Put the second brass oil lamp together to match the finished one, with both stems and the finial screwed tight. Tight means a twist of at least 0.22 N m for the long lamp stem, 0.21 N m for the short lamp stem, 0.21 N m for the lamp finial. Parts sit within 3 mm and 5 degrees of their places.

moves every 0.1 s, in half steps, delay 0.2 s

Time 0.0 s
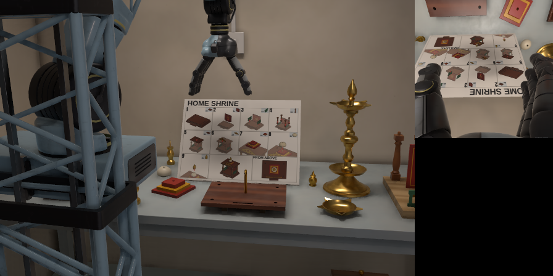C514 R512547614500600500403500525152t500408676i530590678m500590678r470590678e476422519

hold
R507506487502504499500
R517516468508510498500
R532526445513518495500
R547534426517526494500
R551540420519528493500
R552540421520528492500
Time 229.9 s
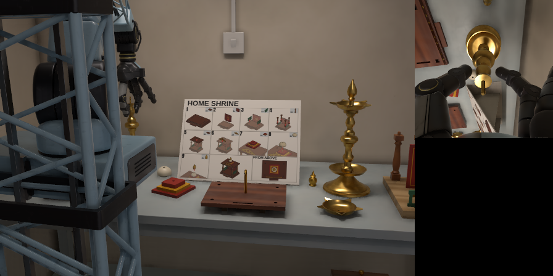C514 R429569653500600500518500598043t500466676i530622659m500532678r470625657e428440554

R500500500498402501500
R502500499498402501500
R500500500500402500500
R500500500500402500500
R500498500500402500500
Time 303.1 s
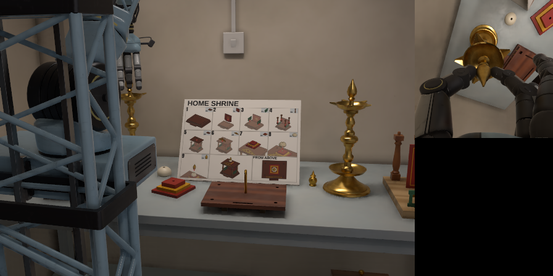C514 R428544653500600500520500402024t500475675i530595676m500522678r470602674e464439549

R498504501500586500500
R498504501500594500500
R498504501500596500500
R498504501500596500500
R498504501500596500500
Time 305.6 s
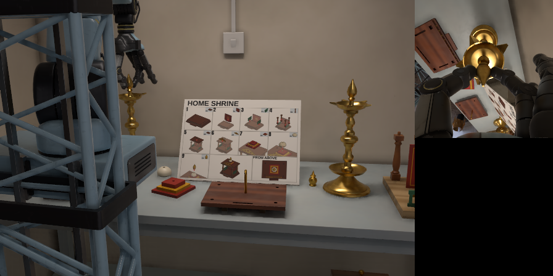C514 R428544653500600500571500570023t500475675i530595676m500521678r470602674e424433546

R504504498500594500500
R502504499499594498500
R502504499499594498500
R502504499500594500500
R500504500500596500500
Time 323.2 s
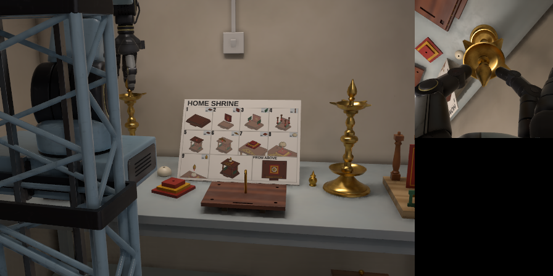C514 R428545653500600500449500586043t500466676i530623659m500532678r470622659e437433546

R500502500500406500500
R500500500500406500500
R500498500500406500500
R502498499498406501500
R501498497498406501500
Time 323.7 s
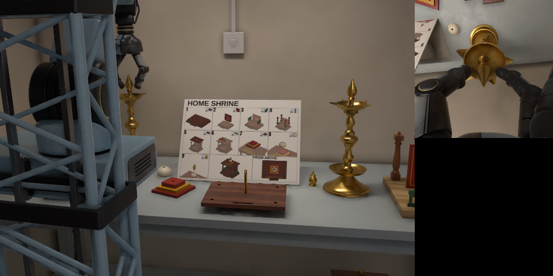C514 R429545653501600500401500517043t500466676i530623659m500532678r470622659e446434547

R502500499500406500500
R501502497500406500500
R499500498500408500500
R500500500500408500500
R501498502500406500500
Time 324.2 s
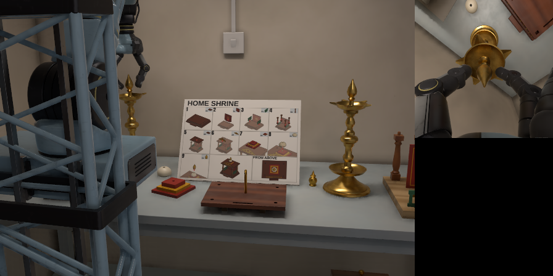C514 R429545653500600500423500436043t500466676i530623659m500532678r470622659e454436548

R501500502500406500500
R501500502499406503500
R500500500498416501500
R502500499500432500500
R500502500500458500500
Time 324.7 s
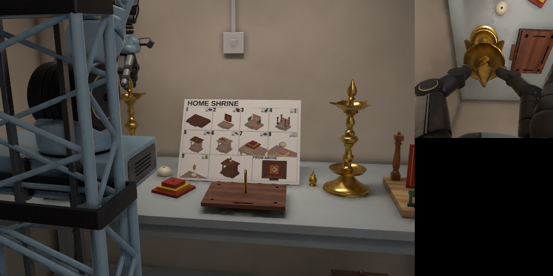C514 R429545654500600500497500400043t500466676i530623659m500532678r470622659e463439549

hold
R500500500500498500500
hold
Ri500502498r500503497
Rt500504500m500496500
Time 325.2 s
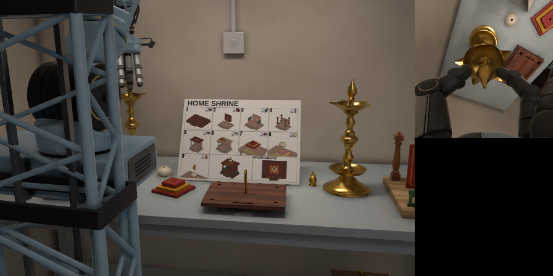C514 R429545654500600500522500403043t500466676i530623659m500532678r470622659e465440550

R498498501
Rt500505500m500496500r500503497
Rt500504500m500496500
Rt500504500m500496500
Rt500504500m500496500
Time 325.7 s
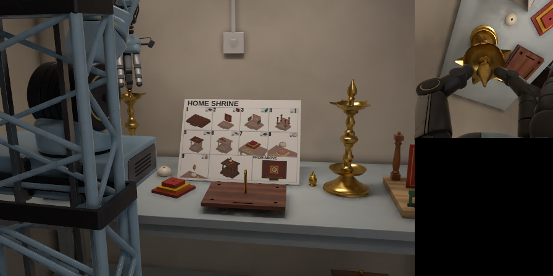C514 R428545654500600500522500402035t500470676i530622659m500528678r470621660e465440550

Rt500504500m500496500
Rt500504500m500501500
Rt500501500m500501500
Rt500502499i500502498m500494498r500503497
R500500500500516500500t500506498i500498501m500488497r500500499
R502500499500540500500t500509497i500494505m500484495r500496503
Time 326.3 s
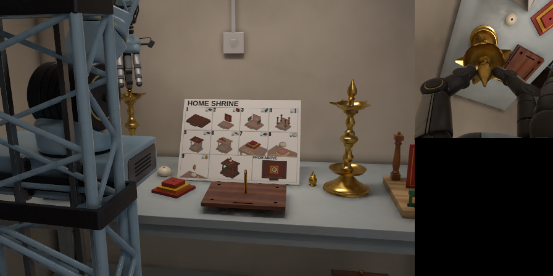C514 R428545654500600500522500402028t500475676i530622659m500526678r470620661e465440550

R500500500500564500500i500493506r500494505
R499500498500582500500t500509497i500494504r500495504
R499500498500592500500i500495503r500496502
R497500499500594500500i500495503r500497502
R497500499500594500500i500492505r500497502
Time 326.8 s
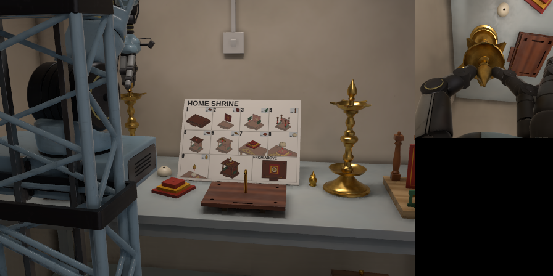C514 R429545653500600500472500404024t500475675i530611668m500523677r470612668e459437549

R498500501500594500500i500492505r500494503
R498500501500594500500r500496502
R498500501500594500500i500496502r500497502
R500500500500594500500r500495503
R498500501499594498500
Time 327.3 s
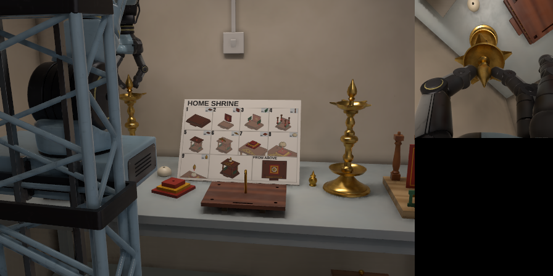C514 R429545653500600500409500458024t500475675i530602673m500523677r470604672e451435547

R498500501499594498500i500497501r500498501
R500500500500594500500m500487496r500499500e460492496
R500500500502594499500
R500500500502594499500i500497501r500498500
R500500500500594500500i500497501r500497501
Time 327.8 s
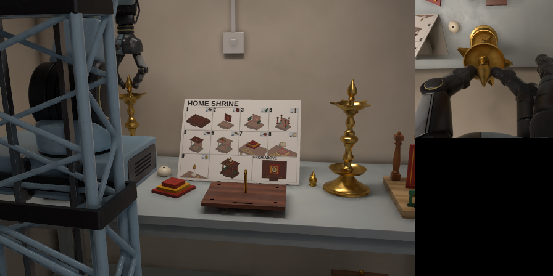C514 R429545653500600500409500541024t500475675i530598675m500523677r470600674e441433547

R500500500500594500500r500496502
R500500500500594500500
R499500498500594500500
R500500500500594500500
R498500501500594500500
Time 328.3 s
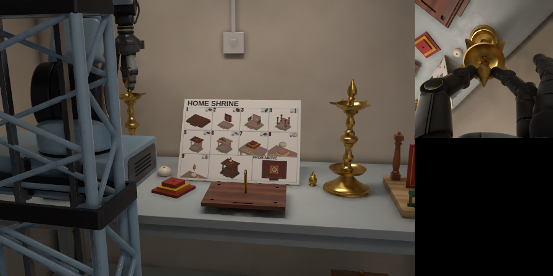C514 R428545653500600500471500596024t500475675i530595676m500522677r470596676e433432546

R497500499500594500500
R498500501500594500500
R498500501500596500500
R498500501500596500500
R498500501500594500500
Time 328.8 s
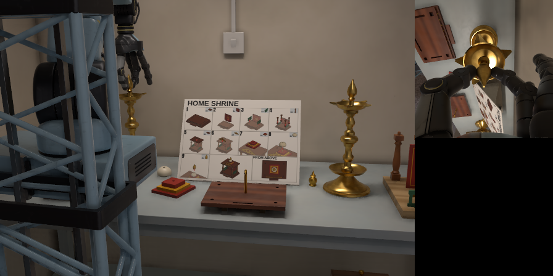C514 R428545653500600500554500584024t500475675i530595676m500522678r470595676e425433546

R498500501500594500500
R498500501500594500500
R498500501500594500500
R498500501500594500500
R498500501500594500500
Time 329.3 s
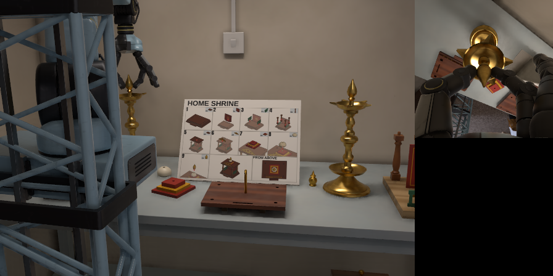C514 R428545653500600500599500514024t500475675i530595676m500523678r470595676e417434546

R498500501500594500500
R500500500500594500500
R500500500500594500500
R500500500500594500500
R500500500500594500500
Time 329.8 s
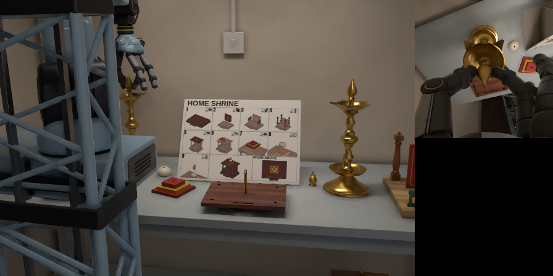C514 R428545654500600500575500434024t500476675i530595676m500523678r470595676e409436546

R500500500500586500500
R500500500500572500500
R500500500500548500500
R500500500500522500500e486508503
hold
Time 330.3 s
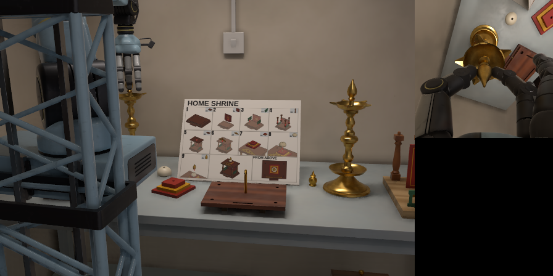C514 R428545654500600500511500401024t500476675i530595676m500523678r470595676e402439547

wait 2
Rt500504499m500493498
Rt500501500m500499500
Rt500499500m500501500
hold
Rt500499500m500501500
Rt500499500
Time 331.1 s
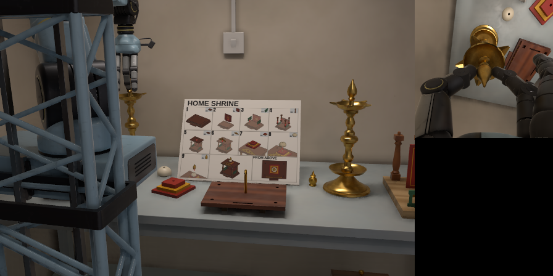C514 R428545654500600500506500400028t500474676i530595676m500525678r470595676e401440547

Rt500495500i500502499m500505500r500502499
Rt500491500i500515492m500507500r500515492
Rt500493500i500517491r500518489
Ri500516490r500516490
Ri500515490r500515489
Ri500513491r500512491
Ri500509493r500508493
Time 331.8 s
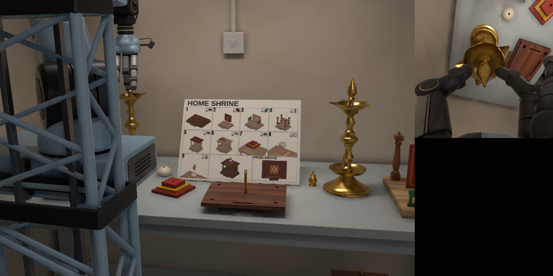C514 R428545654500600500506500400043t500466676i530612666m500532678r470614666e401440547

hold
R500500500500488500500i500502498r500502498
R500500500500466500500
R500500500500440500500i500501499
R502500499500420500500i500503497
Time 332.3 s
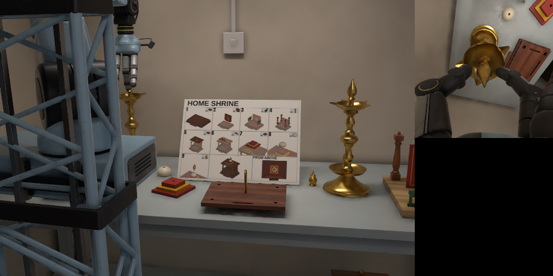C514 R428545654500600500512500401043t500466676i530623658m500532678r470624657e402439547

R502500499500410500500
R500498500500406500500
R500498500500406500500
R500498500500406500500
R499500498500406500500
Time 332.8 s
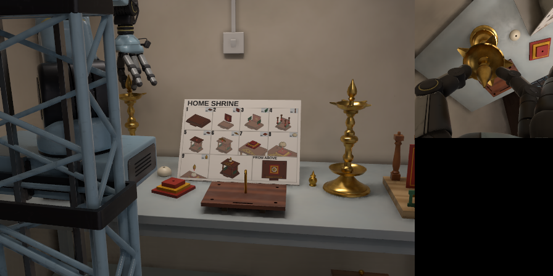C514 R428545654500600500577500436043t500466676i530622659m500532678r470625657e410436546

R499500498500406500500
R501500497498408501500
R502500499498408501500
R500500500501406502500
R499498498501406502500
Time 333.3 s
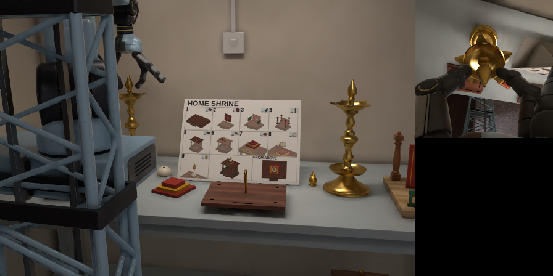C514 R428545653500600499599500515043t500466676i530622659m500532678r470625657e419434546

R501498497500406500500
R502500499500406500500
R502500499500406500500
R502498499500406500500
R500498500498406501500
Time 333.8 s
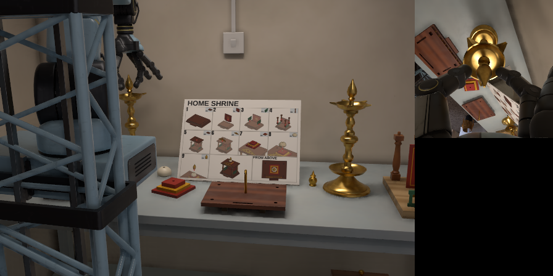C514 R428545653500600500553500585043t500466676i530622659m500532678r470625657e427432546

R500500500498406501500
R501502502500406500500
R500500500500406500500
R500498500500408500500
R500500500500408500500
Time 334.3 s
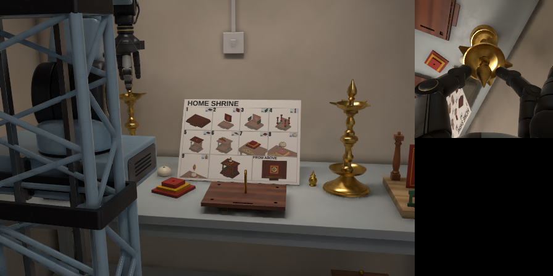C514 R428545653501600500470500595043t500466676i530622659m500532678r470625657e436433546

R502500499500406500500e524502503
R500500500498406501500
R500500500498406501500
R500500500500406500500
R500500500501406502500
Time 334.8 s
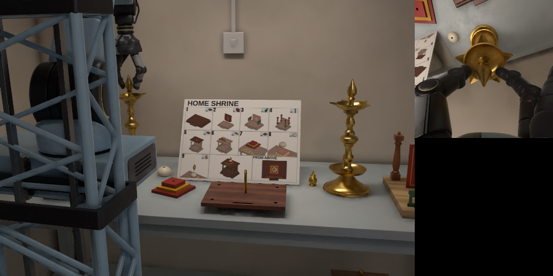C514 R428545653500600500408500540043t500466676i530622659m500532678r470625657e443433547

R500498500501406502500
R501500502500406500500
R501500502500406500500
R500500500500406500500
R503500501500408500500
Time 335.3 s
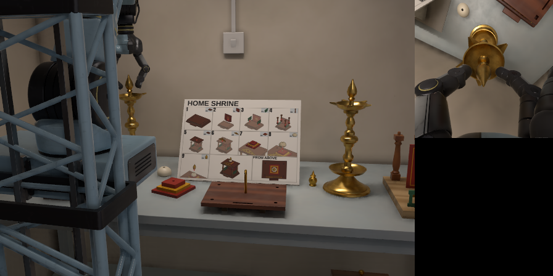C514 R428545653500600500410500457043t500466676i530622659m500532678r470625657e452435548

R502500499500408500500
R500500500500406500500
R498500501500406500500
R500500500500412500500
R500500500500426500500
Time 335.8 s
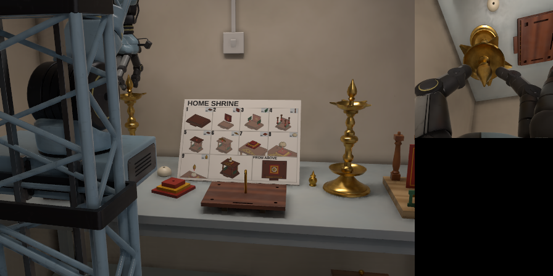C514 R429545654500600500473500404043t500466676i530622659m500532678r470625657e460438549

R499500498500446500500
R499500498500472500500
hold
R500500500
hold
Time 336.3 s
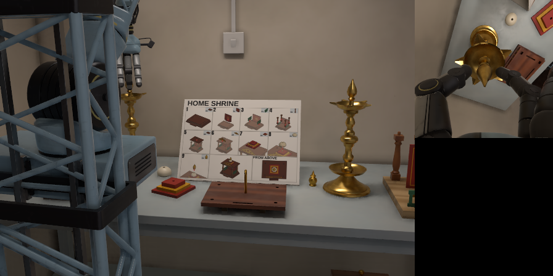C514 R428545654500600500523500403043t500466676i530622659m500532678r470625657e464440549

hold
Rt500501500i500503498m500499500
Rt500504500m500495500
Rt500505500
Rt500505500m500495500
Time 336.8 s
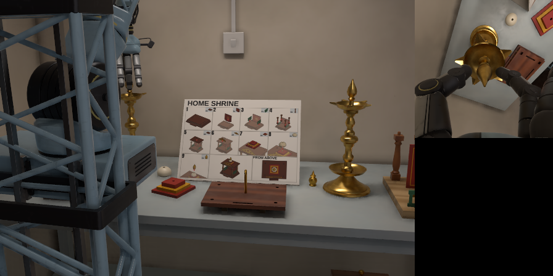C514 R428545654500600500522500403042t500466676i530623658m500532678r470625657e464440549

Rt500505500m500495500
Rt500505500m500495500
Rt500504500m500495500
Rt500504500m500500499
Rt500501500
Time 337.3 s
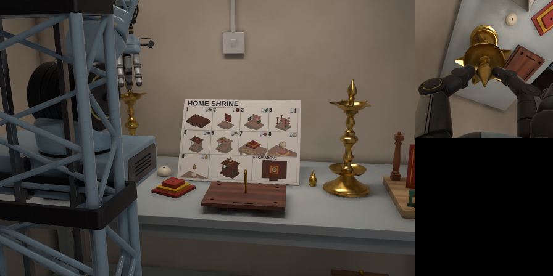C514 R428545654500600500522500402028t500474676i530625657m500525678r470625657e464440549

Rt500502499i500499501m500493498r500499501
Rt500506498i500494505m500487497r500494505
Rt500509497i500493506m500483495r500493506
Ri500492506r500492506
Ri500492506r500492506
Ri500492506r500492506
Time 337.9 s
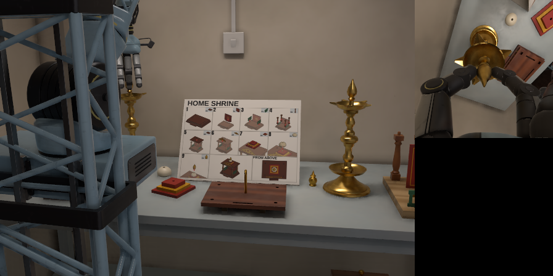C514 R428545654500600500522500402024t500476675i530618662m500523678r470618662e464440549

Ri500492505r500492505
Ri500492505r500492505
Ri500492505r500492505
Ri500492505r500492505
Ri500492504r500492504
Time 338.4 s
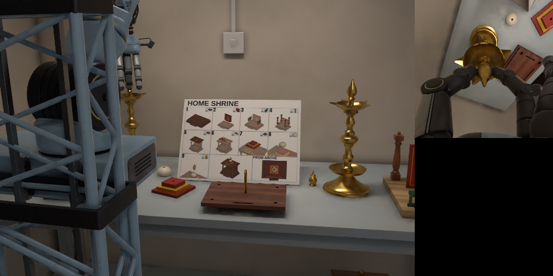C514 R428545654500600500522500402024t500476675i530606671m500523678r470606671e464440550

R500498500500502500500i500493503r500493504
R500498500500520500500i500494502r500494503
R500500500500542500500
R500500500500566500500
R500500500500584500500
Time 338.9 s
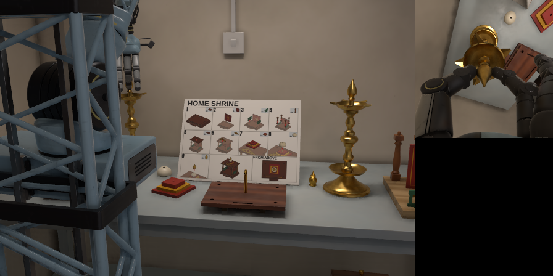C514 R428545654500600500508500400024t500476675i530595676m500523678r470596676e463439549

R500500500500592500500
R499500498500594500500
R499500498500594500500
R499500498500594500500
R499500498500594500500
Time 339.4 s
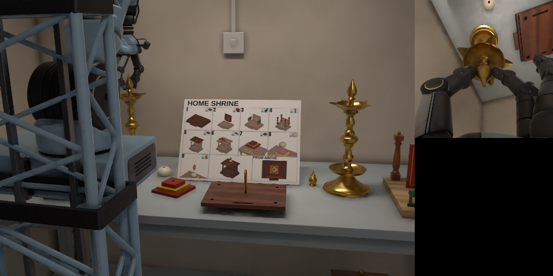C514 R429545653500600500433500425024t500475675i530594676m500522678r470595676e455436548

R500500500500594500500
R500500500500594500500
R502500499500594500500
R500500500500594500500
R500500500500594500500
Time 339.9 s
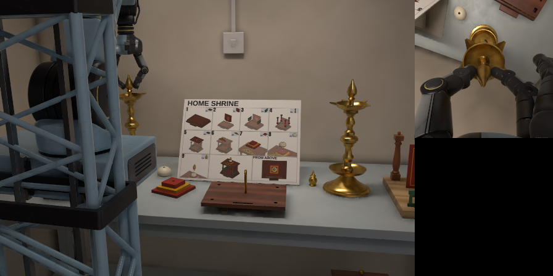C514 R429545653500600500400500501024t500475675i530594676m500522678r470595676e447434547

R500500500500594500500
R500500500500594500500
R500500500499594498500
R499500498499594498500
R499500498500596500500
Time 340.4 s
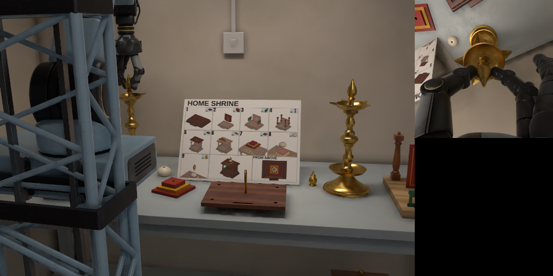C514 R428545653500600500435500576024t500475675i530594676m500522678r470595676e439433547

R499500498500596500500
R499502498500594500500
R497502499500594500500
R499500498500594500500e461502498
R500500500500594500500
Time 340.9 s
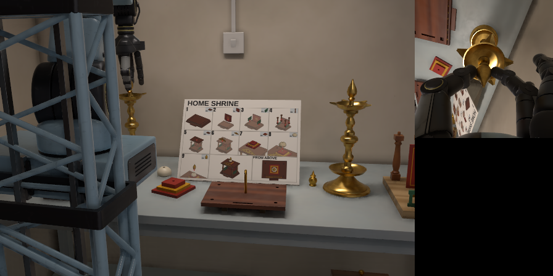C514 R428545653500600500516500599024t500475675i530594676m500522678r470595676e431433546

R498500501500594500500
R500500500500594500500t500509497i500500501m500487496
R498500501500594500500
R498500501499594498500
R498500501499594498500
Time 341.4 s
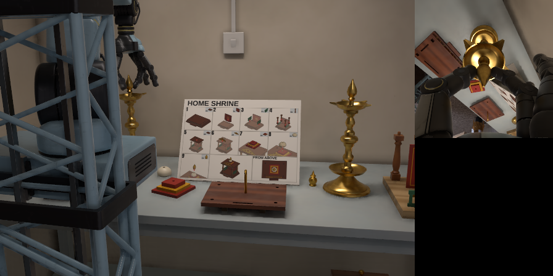C514 R428545653500600500585500553024t500475675i530595676m500522678r470595676e422433546

R498500501500594500500
R498500501500594500500
R498500501500594500500
R498500501500594500500
R500500500500594500500
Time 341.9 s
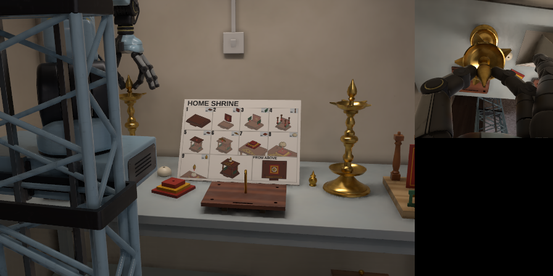C514 R428545653500600500595500470024t500476675i530595677m500523678r470595676e413435546

R500500500500594500500
R500500500500594500500
R500500500500594500500
R500500500500586500500
R500500500499570498500
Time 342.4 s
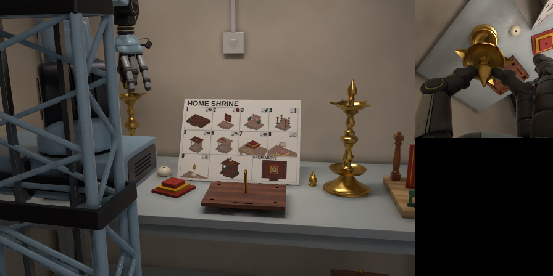C514 R428545654499600500540500408024t500476675i530595677m500523678r470595676e405438546

R500500500499546498500
hold
hold
hold
Rt500504499m500494498
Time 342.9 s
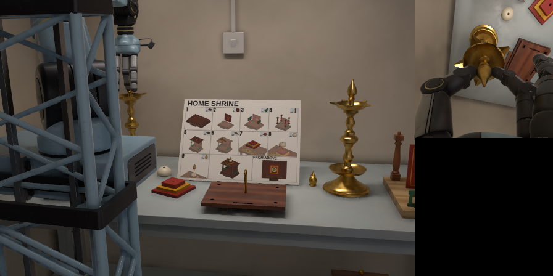C514 R428545654500600500505500400024t500476675i530595677m500523678r470595676e401440547

Rt500499500m500500501
Rm500501500
Rt500499500
Rt500499500m500501499
Rt500498500m500501500
Rt500494500i500504498m500506500r500504498
Rt500492500i500516491m500507500r500516491
Rt500494500i500520488r500519489
Ri500519488r500518488
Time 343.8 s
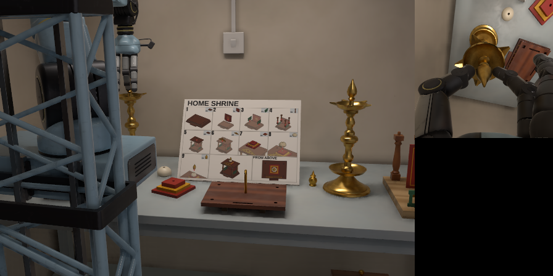C514 R428545654500600500506500400037t500469676i530600674m500529678r470600674e401440547

Ri500514490r500514489
Ri500510492r500511492
hold
Ri500504497r500503497
R500500500500486500500r500501499
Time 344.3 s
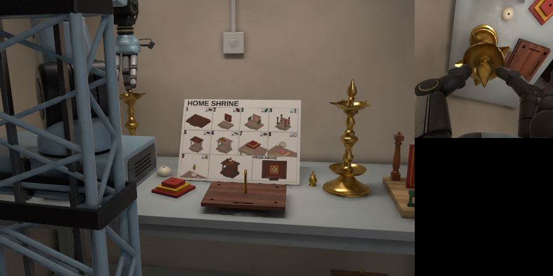C514 R428545654500600500506500400043t500466676i530623659m500532678r470624658e401440547

R502500499500464500500
R502498499500438500500
R504498498501418502500
R502500499501408502500
R502500499500404500500
